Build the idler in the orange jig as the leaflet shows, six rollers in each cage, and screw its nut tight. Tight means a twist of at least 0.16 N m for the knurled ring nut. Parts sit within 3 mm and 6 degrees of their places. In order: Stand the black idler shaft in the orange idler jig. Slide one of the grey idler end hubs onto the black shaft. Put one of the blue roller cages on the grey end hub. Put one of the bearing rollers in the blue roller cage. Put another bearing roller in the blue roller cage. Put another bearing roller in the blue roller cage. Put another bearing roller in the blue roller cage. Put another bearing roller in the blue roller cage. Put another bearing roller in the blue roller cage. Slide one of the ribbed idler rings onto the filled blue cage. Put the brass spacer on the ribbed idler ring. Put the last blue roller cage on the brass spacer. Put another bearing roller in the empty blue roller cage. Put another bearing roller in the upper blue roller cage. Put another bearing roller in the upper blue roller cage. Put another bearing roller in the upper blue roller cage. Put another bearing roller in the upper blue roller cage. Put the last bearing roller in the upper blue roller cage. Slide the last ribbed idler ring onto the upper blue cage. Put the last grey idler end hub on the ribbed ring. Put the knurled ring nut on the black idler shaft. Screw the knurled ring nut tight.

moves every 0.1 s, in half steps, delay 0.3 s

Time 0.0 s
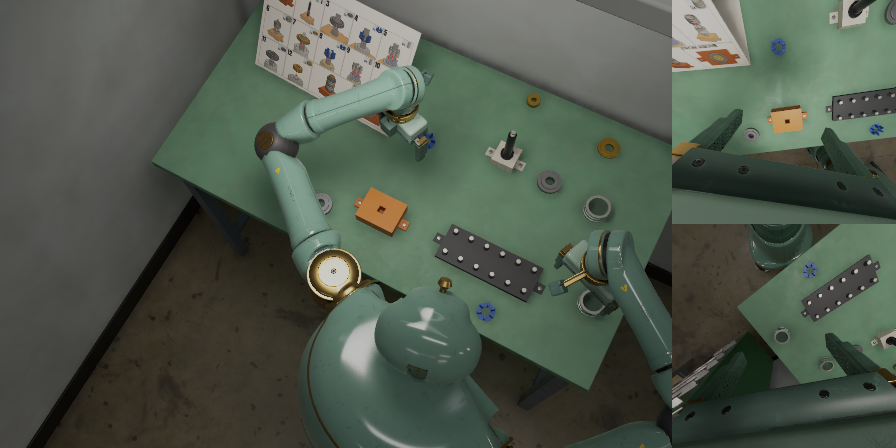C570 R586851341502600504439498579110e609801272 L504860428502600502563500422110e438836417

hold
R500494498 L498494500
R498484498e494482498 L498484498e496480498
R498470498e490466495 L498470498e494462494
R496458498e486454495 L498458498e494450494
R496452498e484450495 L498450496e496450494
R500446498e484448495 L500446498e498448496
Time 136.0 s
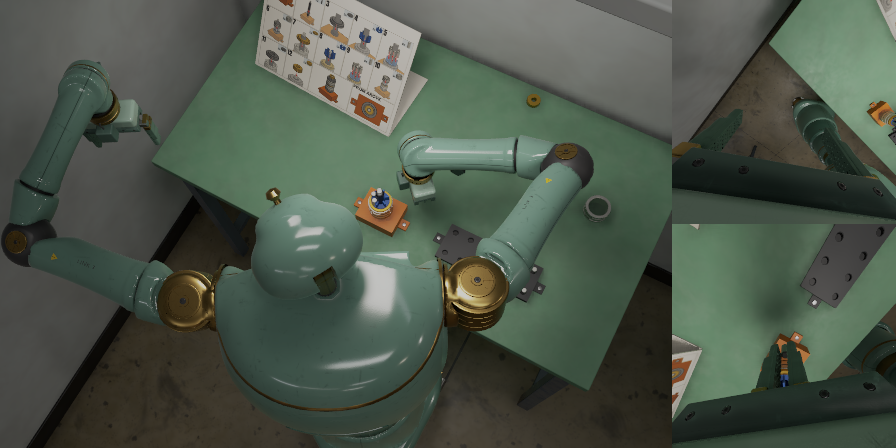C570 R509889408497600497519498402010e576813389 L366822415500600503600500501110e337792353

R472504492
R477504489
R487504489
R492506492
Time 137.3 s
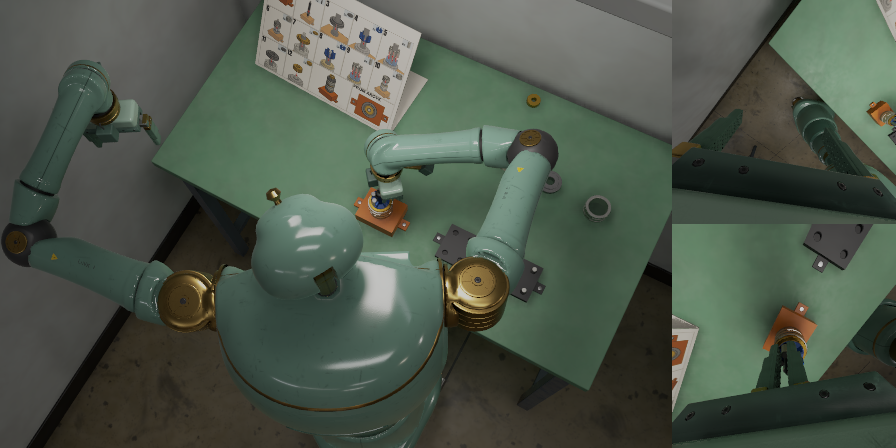C570 R495890409497600497516498401017e563815396 L367822415500600503600500501110e337792353

R502484500
R512482505
R529486512
R548492507500502500500
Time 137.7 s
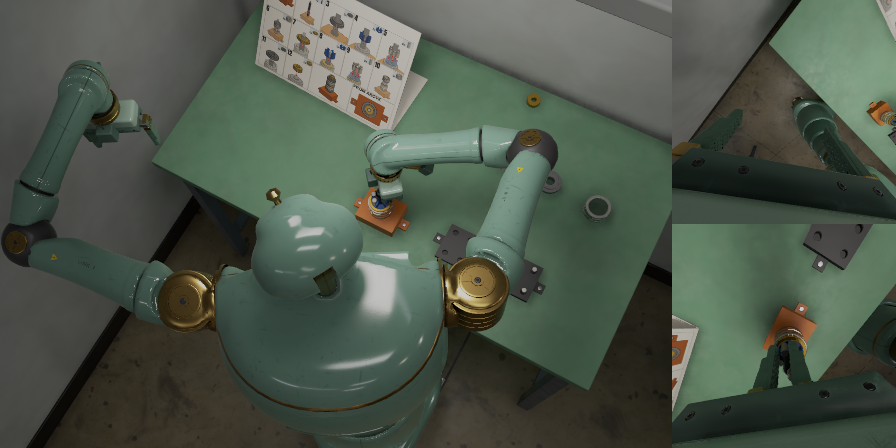C570 R495890409497600497516498401015e563814396 L367822415500600503600500501110e337792353

R563500489500506500500
R572508468500512500505
R579516446500518500500
R584520431500520500500
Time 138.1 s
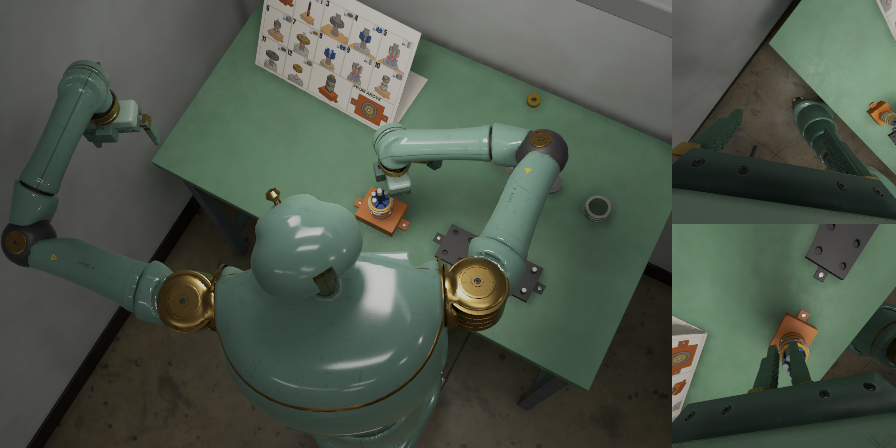C570 R501887411497600497516498401015e568812394 L366822415500600503600500501110e337792353

R588520425500518500500
R588520425498518500500
R586526425498518498500
R584528427500518498500
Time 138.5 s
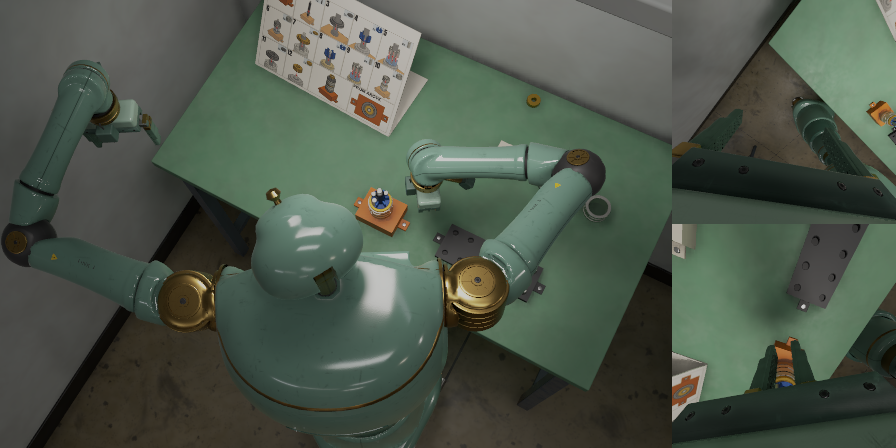C570 R518890400496600498504498400020e584813382 L366822415500600503600500501110e337792353

R580526428500518500500
R582524426498518500500
R588526427498518500500
R588526431500518500500
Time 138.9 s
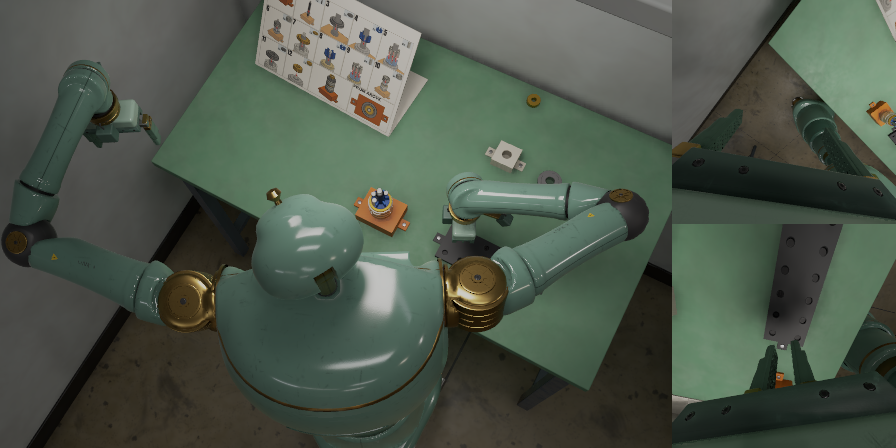C570 R537896384496600499490498401020e600813361 L367822415500600503600500501110e337792353

R584522433500518498500
R574520438500516498500
R559518447500514500500
R544520458500512500500
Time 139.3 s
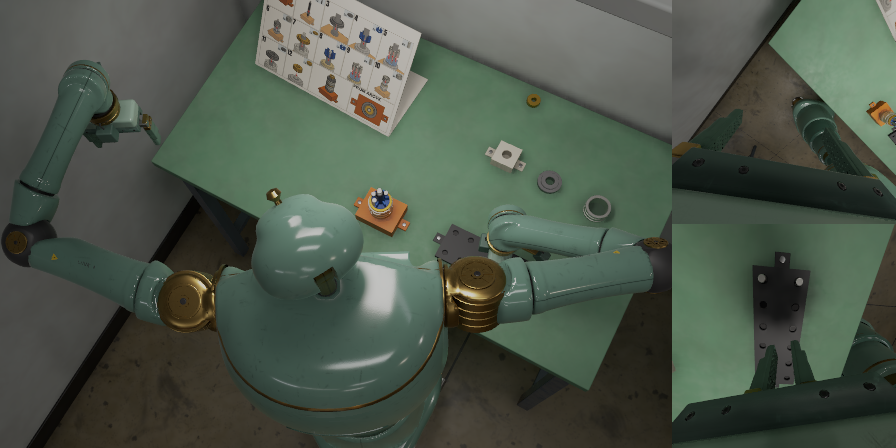C570 R556901368495600499476498403020e608807336 L367822415500600503600500501110e337792353

R532528472
R519530485
R508524494500502500500
R502514500
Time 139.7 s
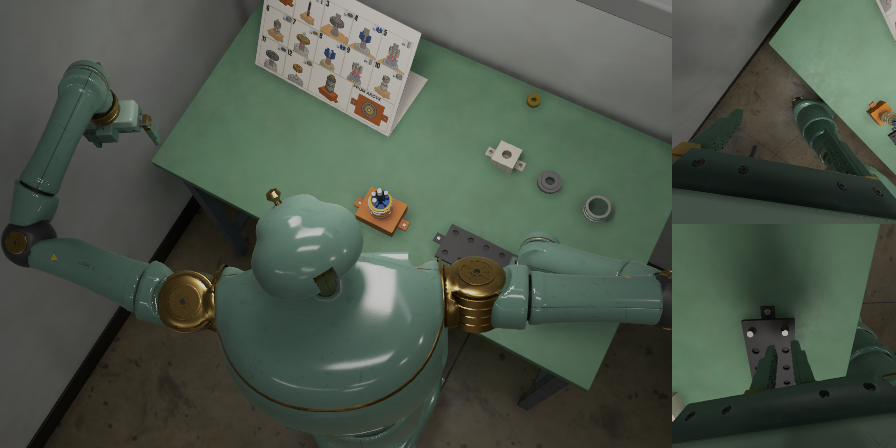C570 R569906357495600500466498406020e609801322 L367822415500600503600500501110e337792353

hold
hold
hold
hold
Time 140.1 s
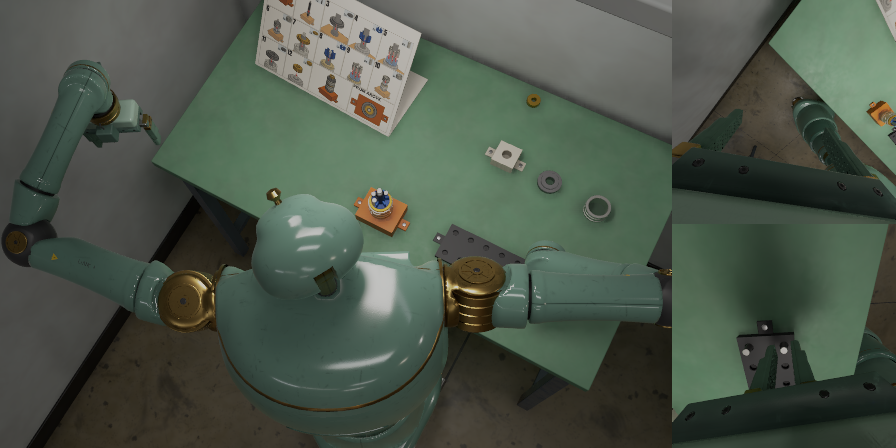C570 R572911355495600500464498407020e609802324 L367822415500600503600500501110e337792353

hold
R500500500
hold
R500500502
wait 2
R500500500
hold
R500502500
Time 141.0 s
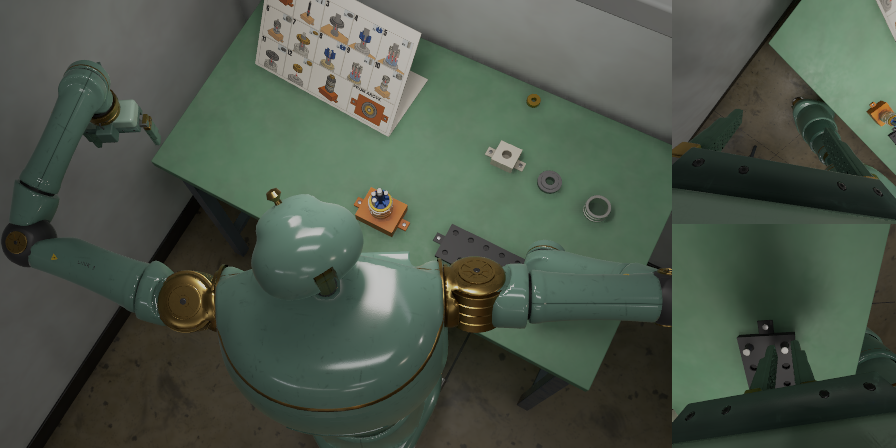C570 R572911355495600500464498407020e609802324 L367822415500600503600500501110e337792353

R500506500
R500512500
R500514500
R500512500
R498506500
R498502500500500500480
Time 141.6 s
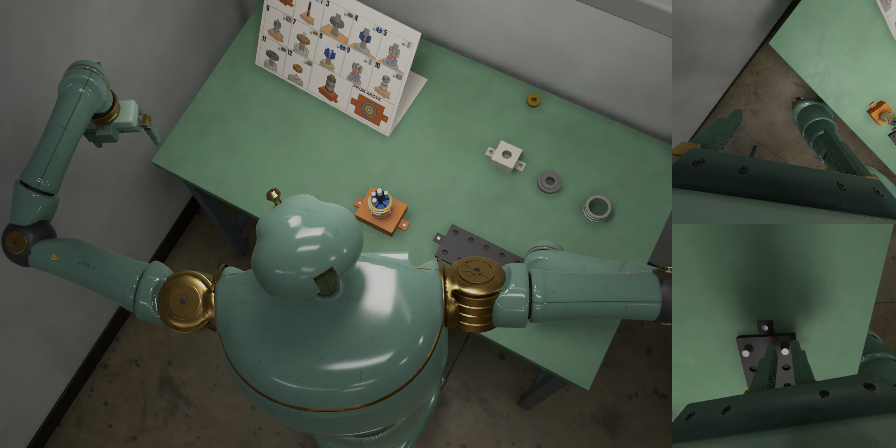C570 R571913355495600500464498407020e609803325 L367822415500600503600500501110e337792353

hold
R500500500
hold
R500498500
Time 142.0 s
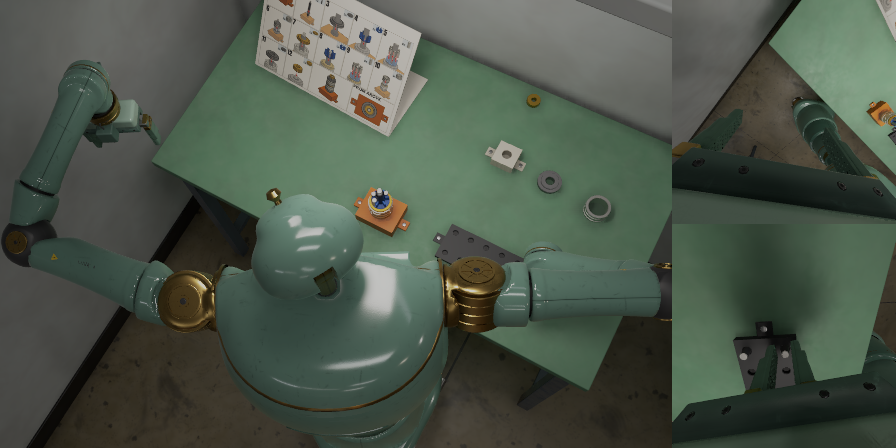C570 R571915355495600500464498407020e609804327 L367822415500600503600500501110e337792353

R500488500
R498472500
R492458506
R481452513500502500500
R458458526498508500500
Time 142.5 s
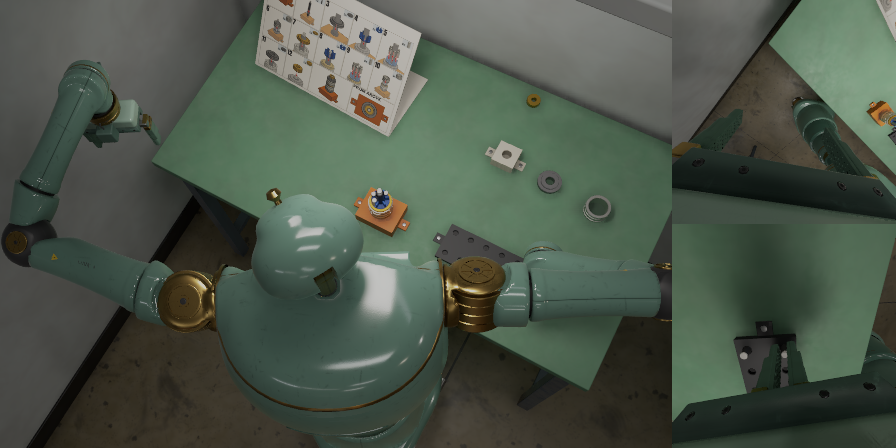C570 R571914355495600500464498407010e609804326 L367822415500600503600500501110e337792353

R436468540498514500500
R417472553500518500500
R404472561500520500500e486544605
R400474563500522500500e473540625
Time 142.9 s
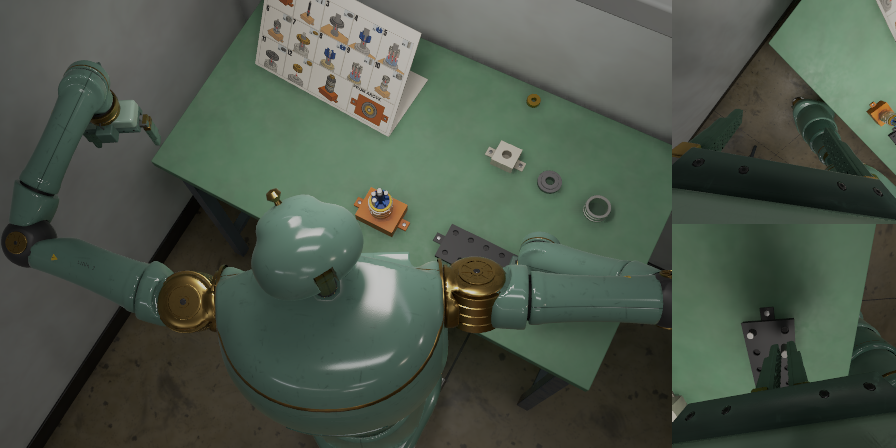C570 R566904358495600499462498408010e609802324 L367822415500600503600500501110e337792353

R400476565500522500500e461532630
R400476563500520500500e447526627
R398472562500520502500e435516623
R400472563500522502500
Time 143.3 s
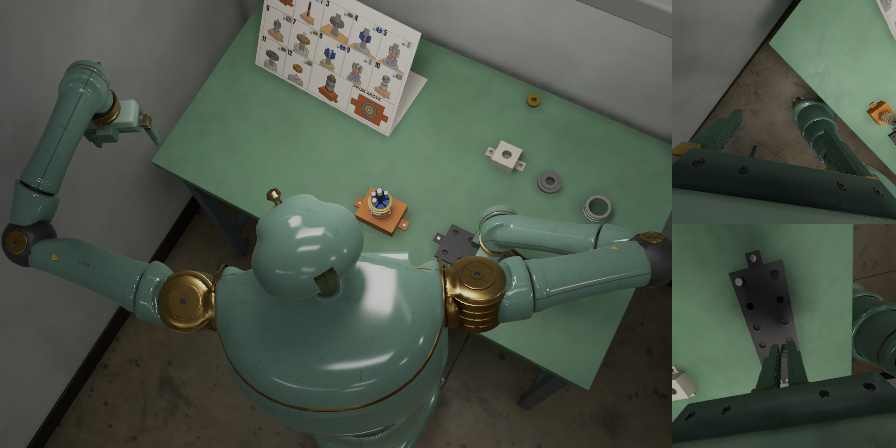C570 R547898371496600500448498414010e606810346 L367822415500600503600500501110e337792353

R400474565502522500500
R404476563502520500500
R413480559500518502500
R423486550500516502500
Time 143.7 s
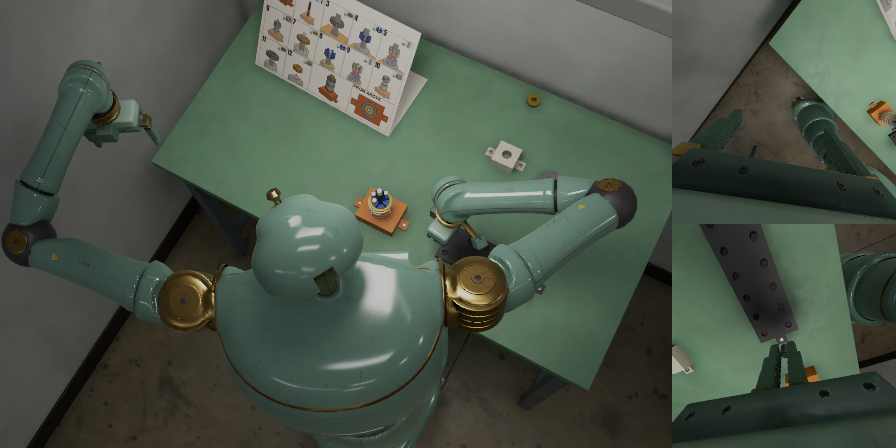C570 R525893385496600500435498424010e592814373 L367822415500600503600500501110e337792353

R436494536500512502500
R453500525502508502500
R465506516
R473508513500502500500
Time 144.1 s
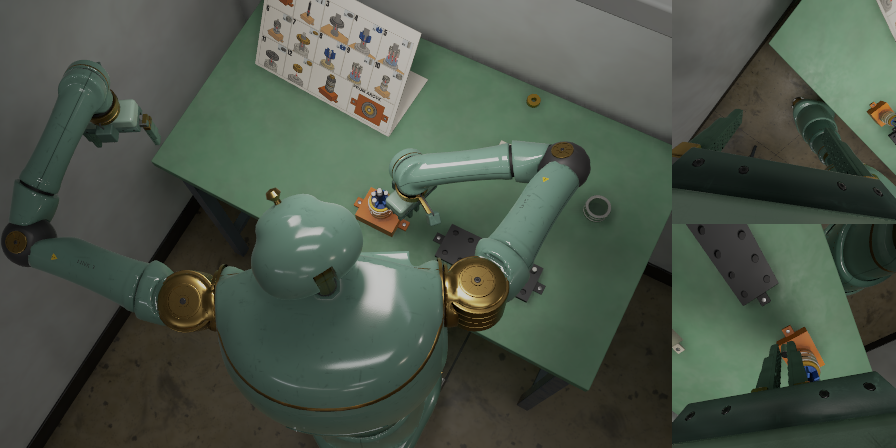C570 R505889398496600501425498434010e574813390 L366822415500600503600500501110e337792353

R477506511
R484506507
R490506505
hold
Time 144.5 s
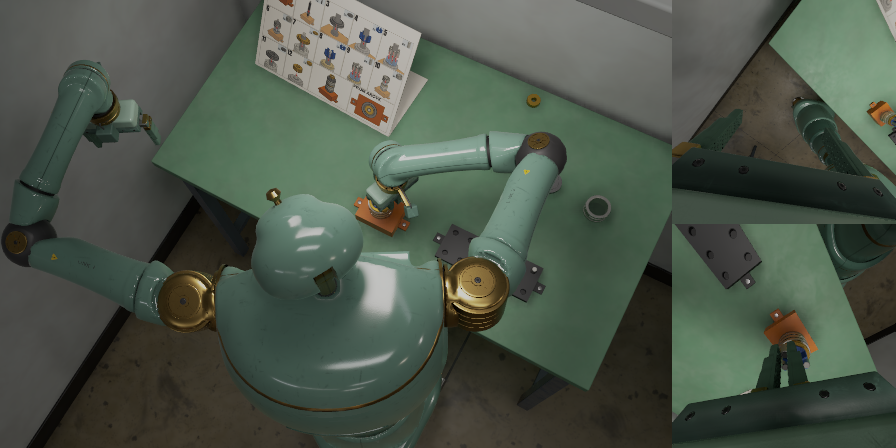C570 R496890402496600501423498437010e565815395 L367822415500600503600500501110e337792353

hold
hold
hold
R500500500500500500514
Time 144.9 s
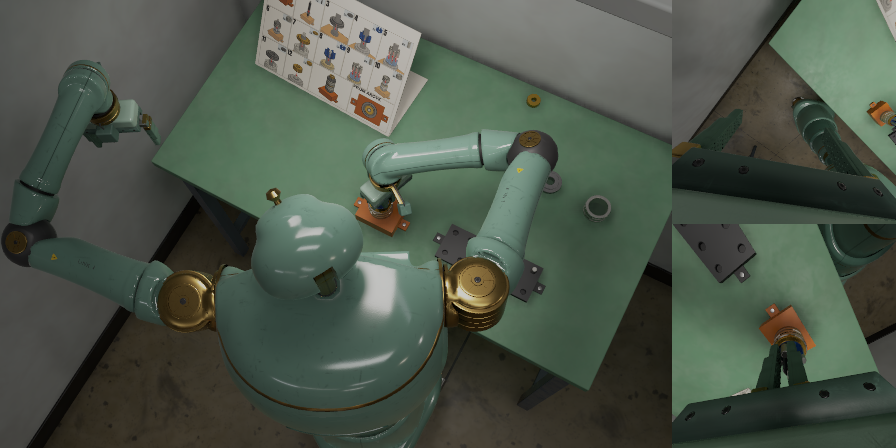C570 R494891404496600501423498437010e563815396 L367822415500600503600500501110e337792353

R500500500502500500505
hold
R500500498500500500500
hold
hold
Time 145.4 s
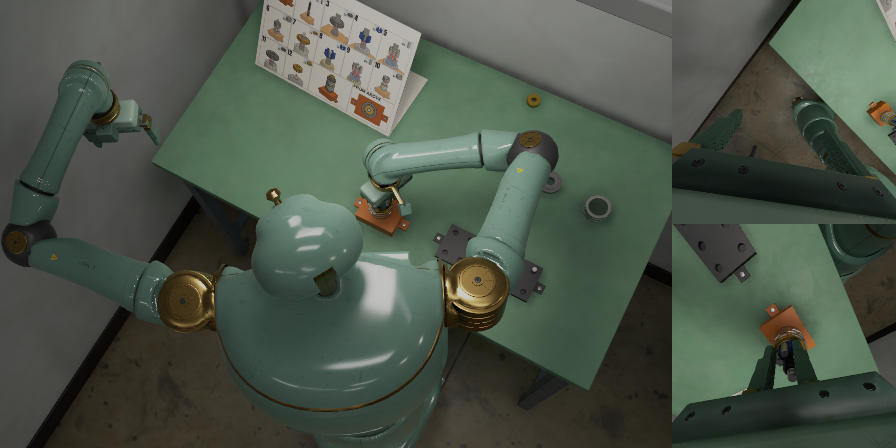C570 R494891404496600502423498437023e563815396 L367822415500600503600500501110e337792353

R502494498
R502484498
R512480493
R531486484
R553496475500502500505
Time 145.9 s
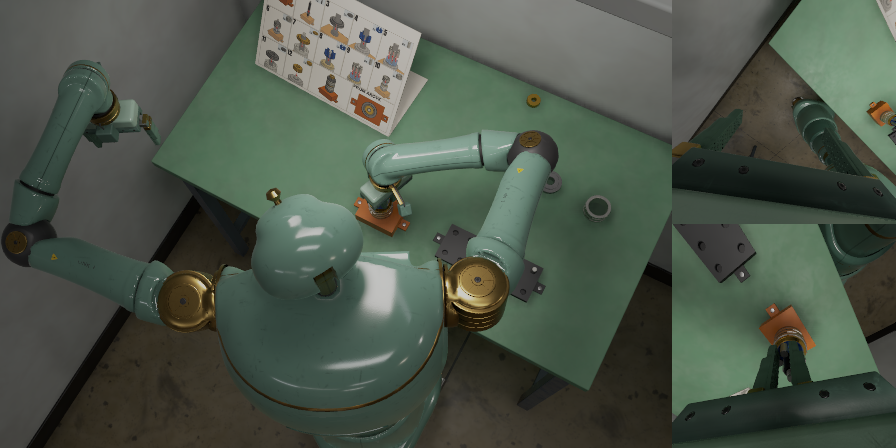C570 R494891404496600502423498437015e563815396 L367822415500600503600500501110e337792353

R574504468500504500500
R588512463500508500500
R599518457500510500500
R603522452498510500500
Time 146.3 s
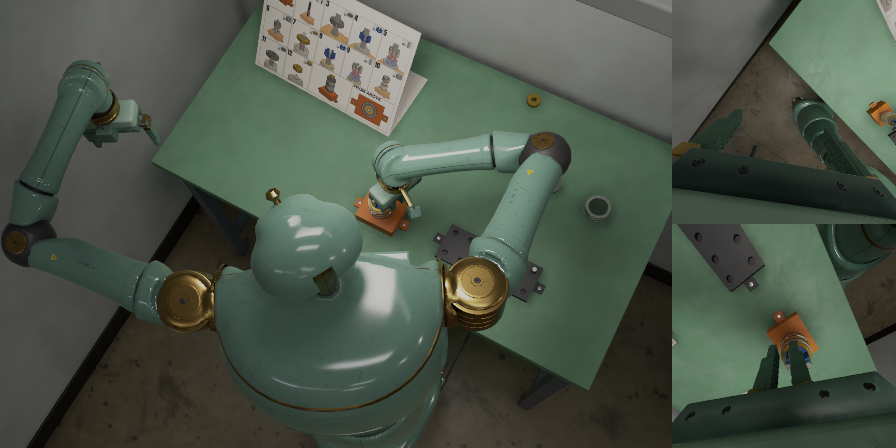C570 R500888401496600502422498437016e570813393 L366822415500600503600500501110e337792353

R605526450498510500500
R605528450500512498500
R605528450500512498500
R607528452500510500500
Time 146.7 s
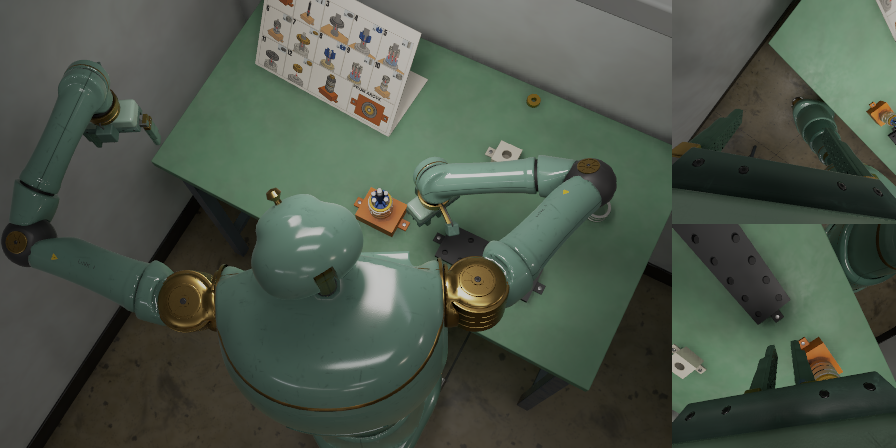C570 R521891392495600502418497442020e589813377 L367822415500600503600500501110e337792353

R607528452500510500500
R605526452500510498500
R603526454500510498500
R592522459500508500500
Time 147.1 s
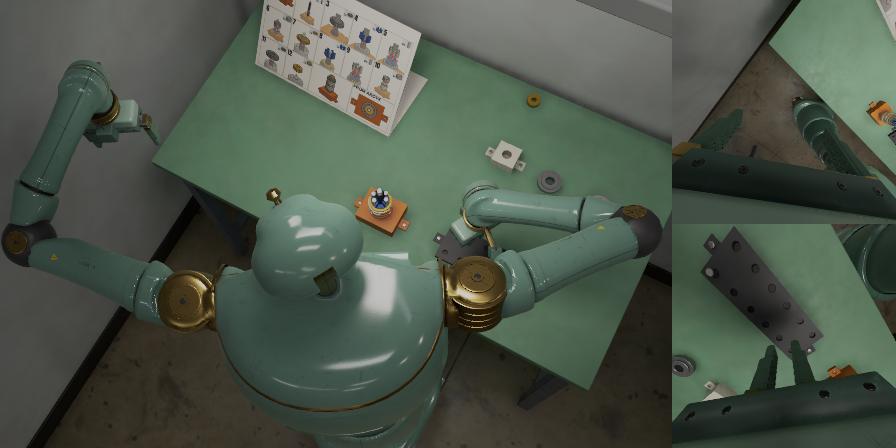C570 R544898381495600503414497449020e604811352 L367822415500600503600500501110e337792353

R580518464500508500500
R564522472500506498500
R545530480500504498500
R525530489
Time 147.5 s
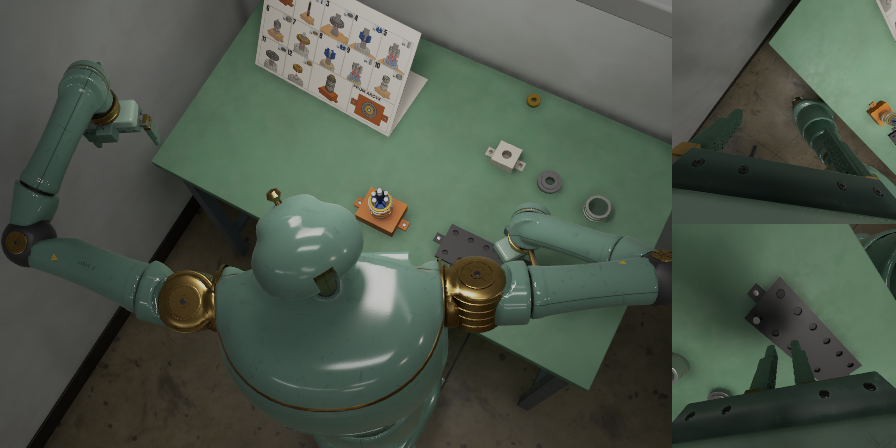C570 R566903371496600503410497456020e609805331 L367822415500600503600500501110e337792353

R510524499500502500500
R502516500
hold
R500500500
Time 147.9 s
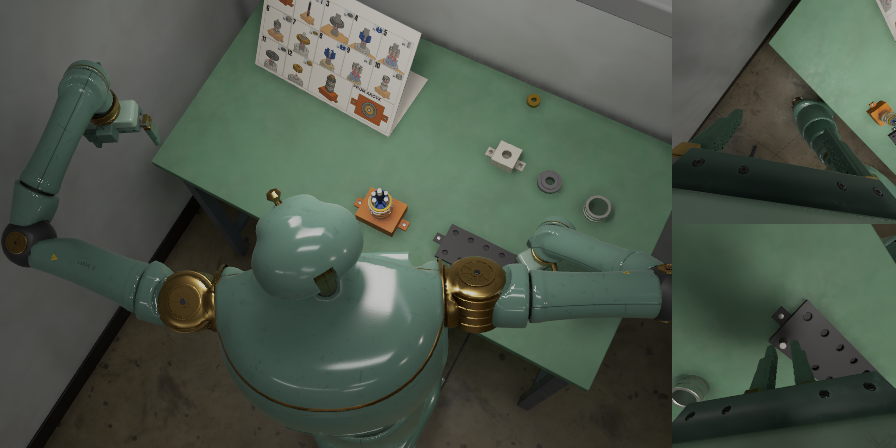C570 R577909366496600503409498459020e609803326 L367822415500600503600500501110e337792353

hold
R500500500
hold
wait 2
R500504500
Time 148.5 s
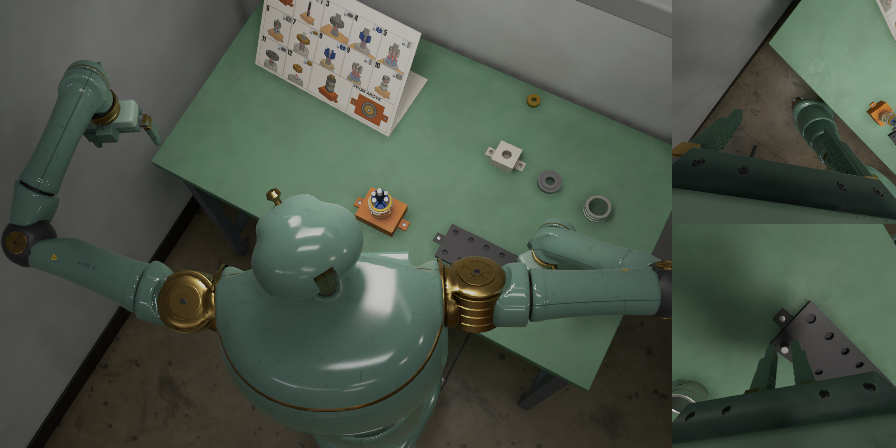C570 R577912367496600503409498459020e609804328 L367822415500600503600500501110e337792353

R500510500
R502512498
R502510500
R500506500
R498502500498500500480
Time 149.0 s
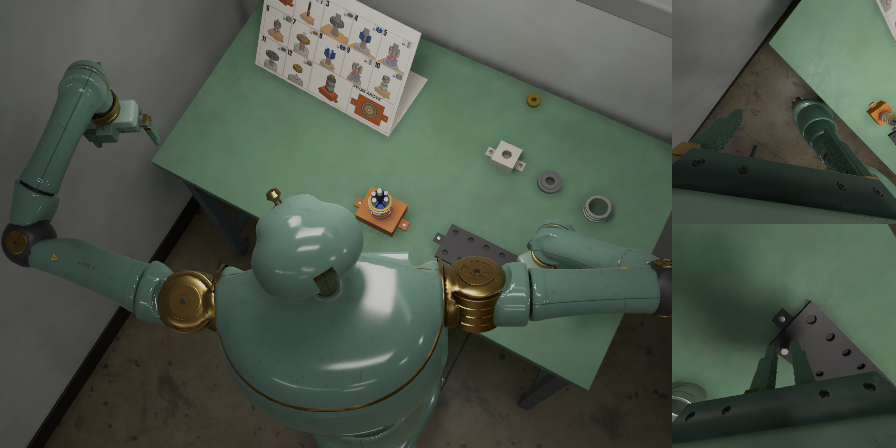C570 R577913367496600503409498459020e609804328 L367822415500600503600500501110e337792353

hold
hold
hold
R500498498
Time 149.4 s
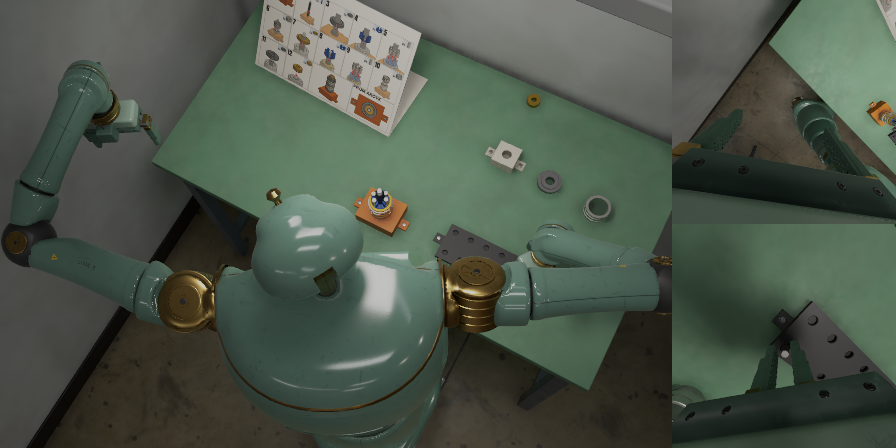C570 R577914367496600502409498459010e609805330 L367822415500600503600500501110e337792353

R500486498
R500472500
R492458502
R480450505
R455458514500504500500
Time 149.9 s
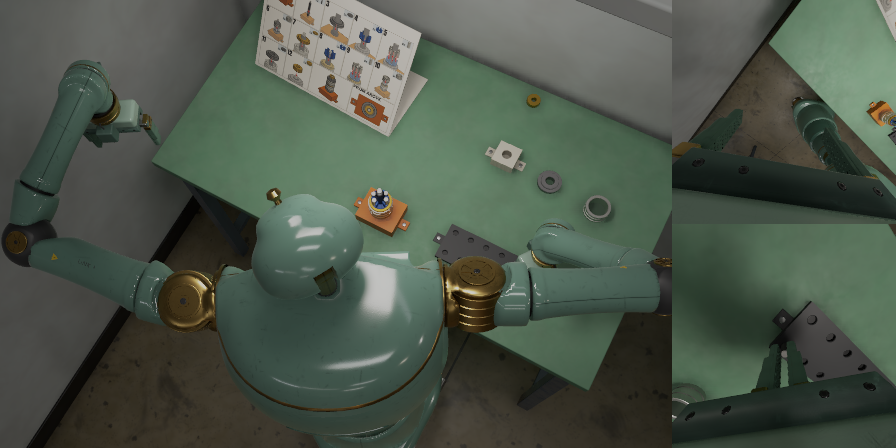C570 R577912367496600502409498459010e609804329 L367822415500600503600500501110e337792353

R429470522500506500500
R406476529500508500500
R394476532500510500500
R388474532500510500500e478534607
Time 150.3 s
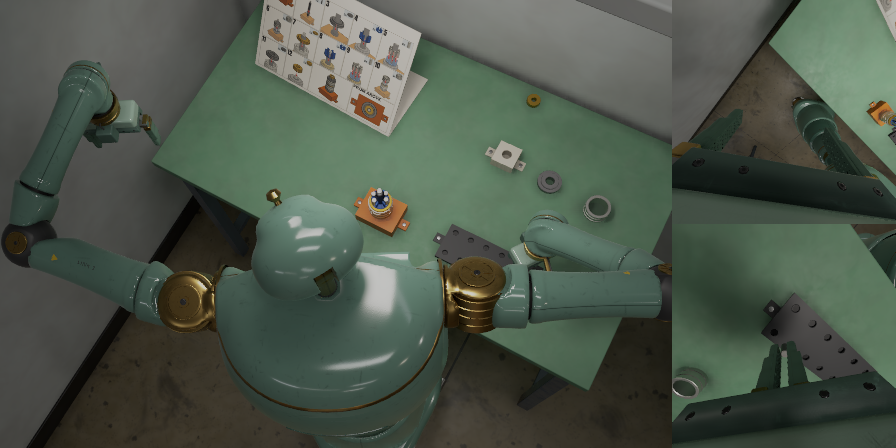C570 R570903369497600503408498461010e609802326 L367822415500600503600500501110e337792353

R388474534500508502500
R390476534500508502500
R388478532500510502500
R390478532500510500500
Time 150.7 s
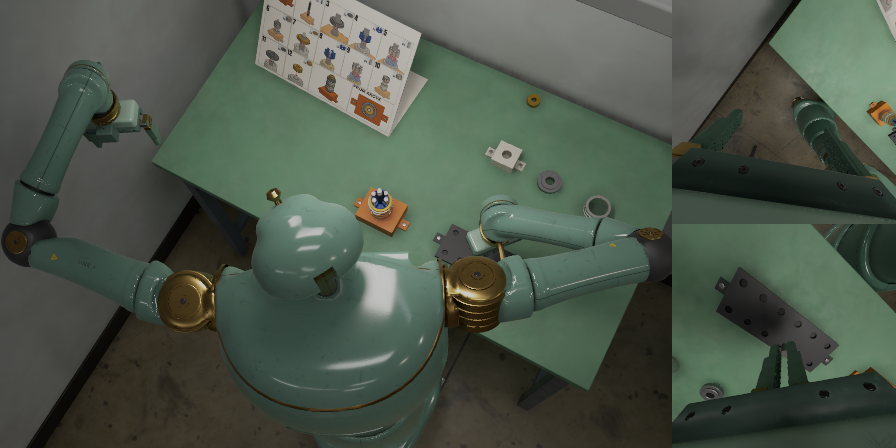C570 R547898376497600503406498467010e606810344 L367822415500600503600500501110e337792353

R394478534500510500500e418510612
R394478534500510500500
R396480534500508502500
R406480531500508502500
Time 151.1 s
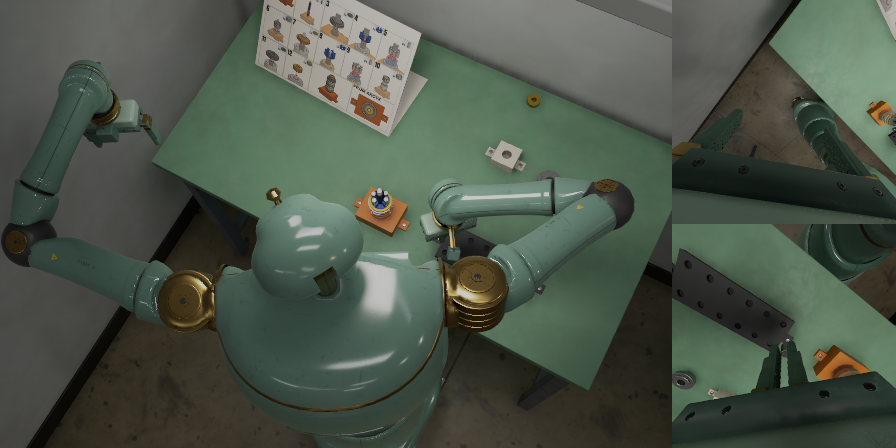C570 R523893383497600503403498474010e594816370 L367822415500600503600500501110e337792353

R416480529500508502500
R430488528502506502500
R444496529502504502500
R464502530
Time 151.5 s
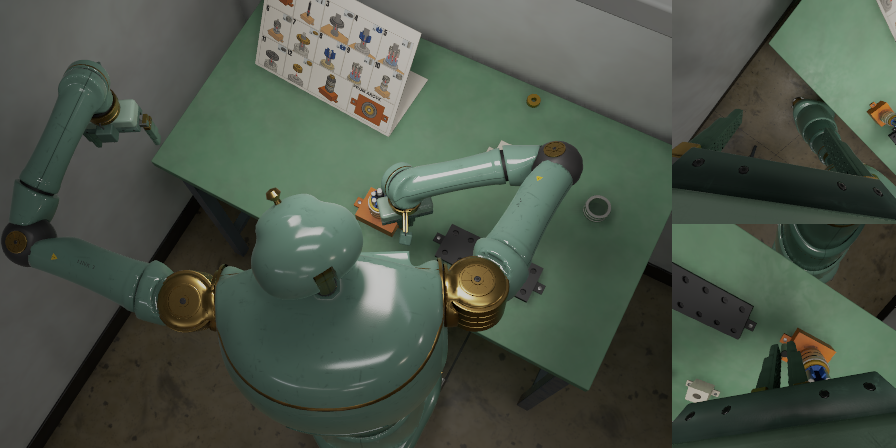C570 R501889390498600503402498481010e573816390 L366822415500600503600500501110e337792353

R480504529500502500500
R491504526
R499502524
R501504516
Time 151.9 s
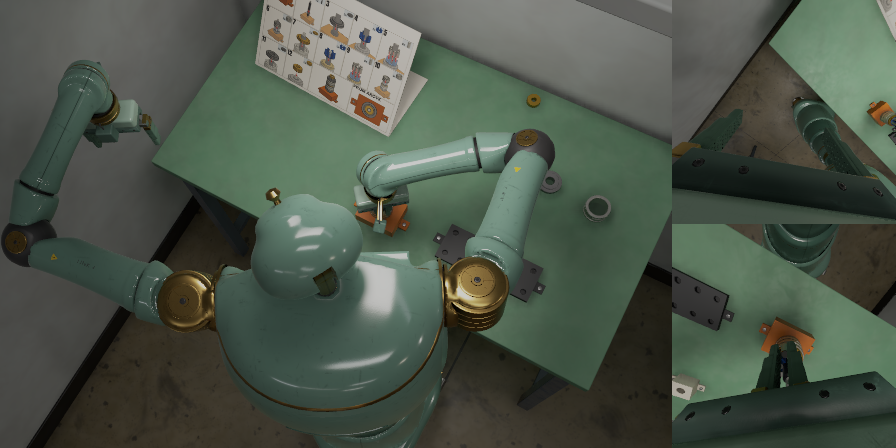C570 R490888397497600503401498483010e561815397 L366822415500600503600500501110e337792353

R499506510
R500504504
hold
hold
